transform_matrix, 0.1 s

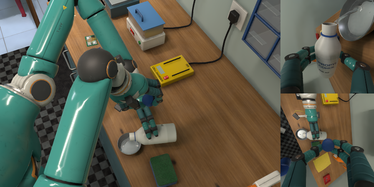R 430 258 294, 31 38 -87, 74 49 47, 19, tips 0 -18 144, 12 21 146, -12 15 146. L 440 280 78, 61 -70 -36, -14 36 -92, 51, tips 0 35 145, 12 -33 146, -12 -33 146. Camera 542 -120 891, -19 54 -82, 94 33 0
right matrix: -0.604 0.736 0.307 0.430 0.786 0.486 0.381 0.258 0.131 0.472 -0.872 0.294; gripper: 0.019; thumb: 0.000 -0.018 0.144; index: 0.012 0.021 0.146; middle: -0.012 0.015 0.146
left matrix: -0.779 -0.137 0.612 0.440 -0.615 0.359 -0.702 0.280 -0.124 -0.923 -0.364 0.078; gripper: 0.051; thumb: 0.000 0.035 0.145; index: 0.012 -0.033 0.146; middle: -0.012 -0.033 0.146

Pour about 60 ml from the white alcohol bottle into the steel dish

right gripper: 0.004; thumb: 0.000 0.018 0.123; index: 0.012 -0.015 0.127; middle: -0.012 -0.013 0.131
left matrix: -0.774 -0.109 0.623 0.439 -0.612 0.378 -0.695 0.279 -0.160 -0.920 -0.359 0.081; gripper: 0.036; thumb: 0.000 -0.008 0.125; index: 0.012 0.001 0.135; middle: -0.012 0.002 0.134
